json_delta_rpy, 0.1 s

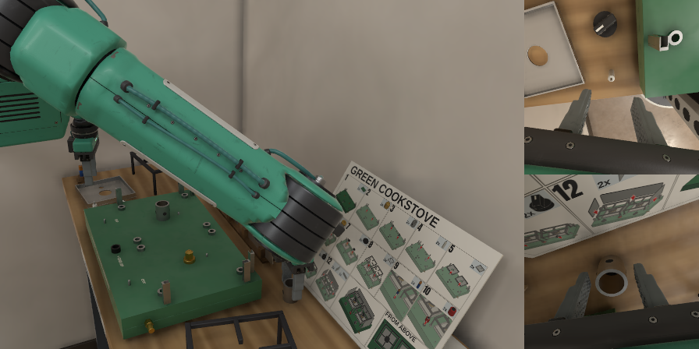R 532 -168 36, 0 0 -100, -20 -98 0, 54. L 227 387 128, 0 0 -100, -35 -94 0, 50. Base. Camera 32 -901 717, 45 79 -42, 87 -48 3

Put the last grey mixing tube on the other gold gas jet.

{}
